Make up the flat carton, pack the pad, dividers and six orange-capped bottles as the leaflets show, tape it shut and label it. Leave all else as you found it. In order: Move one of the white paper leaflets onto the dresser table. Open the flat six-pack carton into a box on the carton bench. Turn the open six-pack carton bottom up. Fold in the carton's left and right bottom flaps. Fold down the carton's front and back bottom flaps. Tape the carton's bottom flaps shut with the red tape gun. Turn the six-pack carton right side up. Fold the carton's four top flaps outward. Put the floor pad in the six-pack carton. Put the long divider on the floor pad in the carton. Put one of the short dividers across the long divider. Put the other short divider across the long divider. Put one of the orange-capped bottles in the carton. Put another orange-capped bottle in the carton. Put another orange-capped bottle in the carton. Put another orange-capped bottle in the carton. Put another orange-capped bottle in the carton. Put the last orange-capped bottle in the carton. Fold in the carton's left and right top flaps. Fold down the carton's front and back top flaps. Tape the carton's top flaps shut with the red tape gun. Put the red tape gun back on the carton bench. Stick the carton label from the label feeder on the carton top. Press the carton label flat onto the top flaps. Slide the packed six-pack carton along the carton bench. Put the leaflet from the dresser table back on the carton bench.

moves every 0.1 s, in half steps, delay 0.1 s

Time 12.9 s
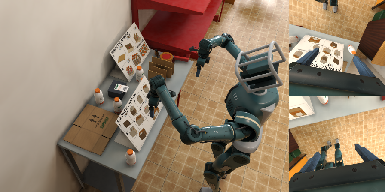C552 R588814553500600499538501592110e634793603 L511796461499600501461500408110e552774406

E409486
E380482
E358479
E344477
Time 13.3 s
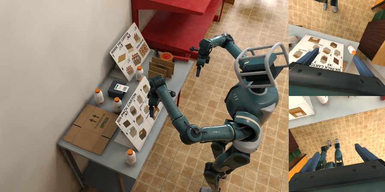C552 R588814553500600499538501592110e634793603 L511796461499600501461500408110e552774406

E341476
E348477
E366480
E392484
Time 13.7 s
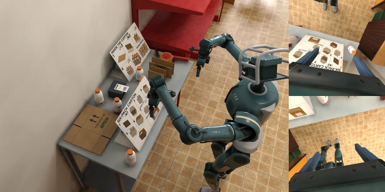C552 R588814553500600499538501592110e634793603 L511796461499600501461500408110e552774406

E424488
hold
hold
hold
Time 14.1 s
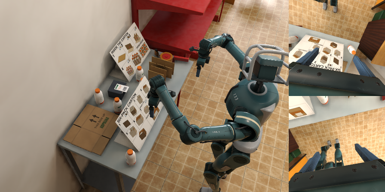C552 R588814553500600499538501592110e634793603 L511796461499600501461500408110e552774406

hold
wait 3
E504501
E521506
E548512
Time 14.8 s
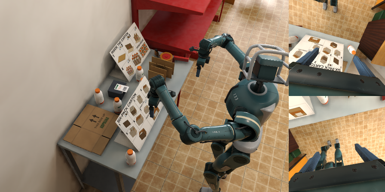C552 R588814553500600499538501592110e634793603 L511796461499600501461500408110e552773406

E581521
E612528
E637534
E653538
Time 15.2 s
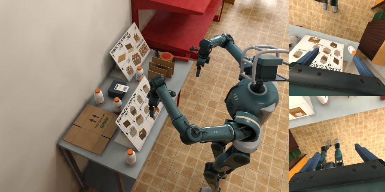C552 R588814553500600499538501592110e634793603 L511796461499600501461500408110e552773406

E659540
E655539
E640535
E617529
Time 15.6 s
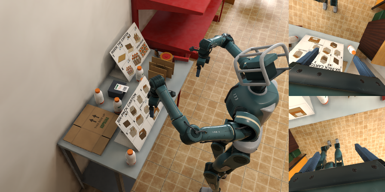C552 R588814553500600499538501592110e634793603 L511796461499600501461500408110e552773406

E586521
E552513
hold
hold
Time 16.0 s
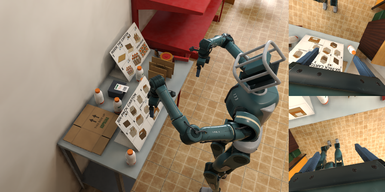C552 R588814553500600499538501592110e634793603 L511796461499600501461500408110e552774406

hold
hold
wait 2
B501500500
B508500500
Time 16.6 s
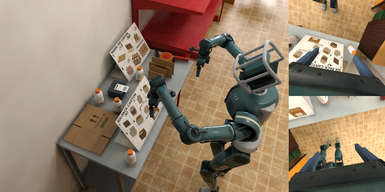C552 R588814553500600499538501592110e634793603 L511796461499600501461500408110e551774406

B521500500
B536500500
B549500500
B557500500
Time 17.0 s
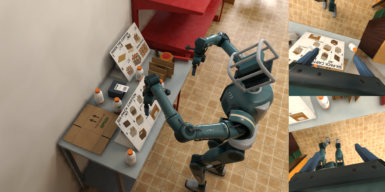C552 R576814558499600499538501592110e621793608 L499795466499600501461500408110e539773411

B560500500
B560500499
B556500499
B546500500
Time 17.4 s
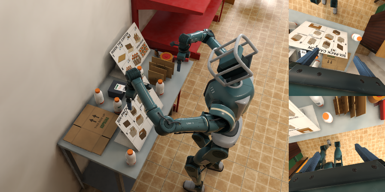C552 R555814567500600499538501592110e604793616 L478796475499600501461500408110e521773419

B533500500
B517500500
hold
hold
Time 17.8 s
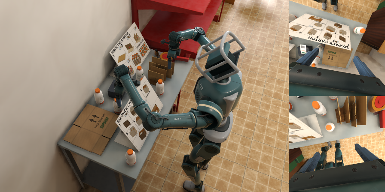C552 R543814572500600498538501592110e590793622 L466796480499600500461500408110e507774425

hold
hold
hold
hold
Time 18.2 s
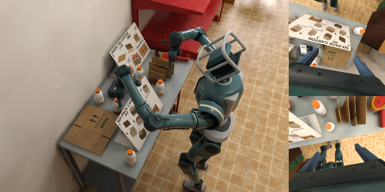C552 R544814572500600499538501592110e590793622 L467796479499600501461500408110e508773424

hold
R500506537501500502500e534490514 L487504510502500504500e500492506
R500512572e565482525 L474510522502500506500e502486514
R501512589501500502500e573480523 L469512528503500507500e501484519
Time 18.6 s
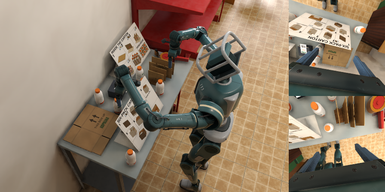C552 R544815579499600499538501592110e597792624 L464797481497600501461500408110e508772426

R498510588502500504500e566480518 L469510528503500507500e501484519
R497510584e560482514 L466510523503500507500
R497510584502500504500 L467510525504500509500
R497510584502500504500 L467512525504500509500
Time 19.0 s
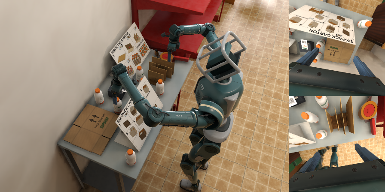C552 R544817595497600499538502592110e607789627 L458798486493600503461500408110e508770429

R497510586502500504500 L469510524503500507500
R499508585503500503500 L469510524503500507500
R501508584503500503500e529502503 L470510526503500507500
R501510584503500503500 L469510524503500507500
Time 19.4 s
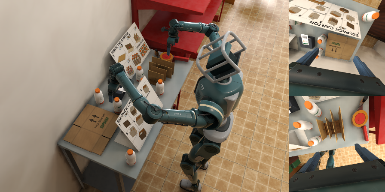C552 R543820615495600501538501593110e616790628 L451801492486599506461500408110e506771436

R501512584502500504500 L467510525504500509500
R499512585502500504500 L467510525504500509500
R497510580 L471510523503500507500
R498506551503500503500 L482506514
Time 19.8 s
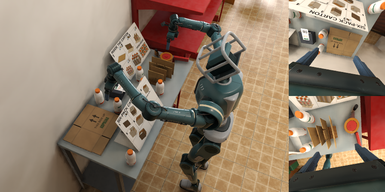C552 R543822631493600501538502593110e618791628 L445803497481598508461500408110e505772440

hold
hold
hold
R500500500
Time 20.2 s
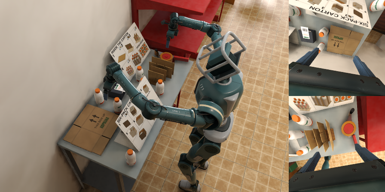C552 R543822635492600502538501593110e619792629 L444803498480598508461500408110e505773442

B502504500
B505510500
B510517500
B514523501
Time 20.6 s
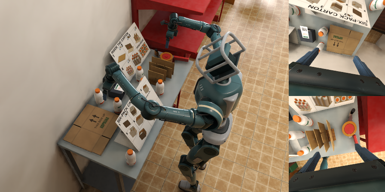C552 R541822633491600502538501593110e617792627 L442803496480598508461500408110e504772441

B517528501
B519532501
L499500498 B520534501
B520535501
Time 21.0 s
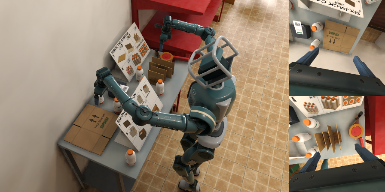C552 R527822623492600502537501593110e603792617 L428803486480598508462500408110e490772430

B519533501
B518530501
B516526500
B512521500
